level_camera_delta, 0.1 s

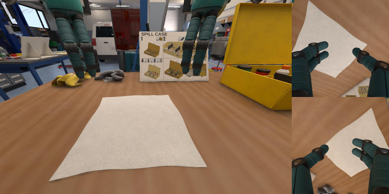R 118 50 244, 0 100 -1, -53 -1 -85, 49, tips 0 -34 146, 12 33 146, -12 33 146. L -148 54 235, 0 100 0, -58 0 81, 50, tips 0 34 145, 12 -33 146, -12 -33 146. Base. Head 0 30. Camera 1066, 0 50 87, 100 0 0

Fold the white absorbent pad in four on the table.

R493522500501482500501t500500500i500500500m500500500 L500522498500516500500t500500500i500500500m500499501 B500500500
